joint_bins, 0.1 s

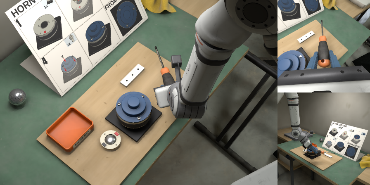R joints -34 37 137 -121 39 -16, 489 143 106, 64 -22 -74, -22 -97 10, 32. Torso joints 587. Camera 0 494 1014, 48 -24 -84, -45 -89 1

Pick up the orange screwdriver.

126 122 117 174 123 96 1 128
